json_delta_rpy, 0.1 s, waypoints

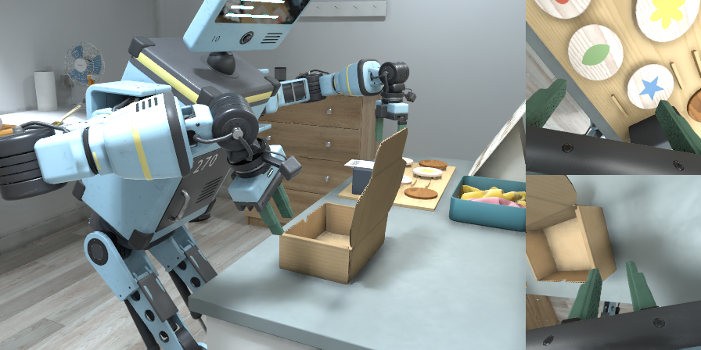R 439 -330 135, 19 45 -87, -5 -88 -47, 30. L 434 504 119, 0 -1 -100, 71 -70 1, 108. Base. Camera 780 -1100 447, -42 87 -27, 90 44 1

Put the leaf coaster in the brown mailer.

{"right": {"rotation": {"roll": -0.3, "pitch": 0.0, "yaw": -0.1}}, "left": {"position": {"x": -4.0, "y": 31.7, "z": -7.9}, "rotation": {"roll": 0.2, "pitch": 0.2, "yaw": 2.3}}, "base": {"forward": -0.4, "left": -0.1, "turn_left": 0.0}}
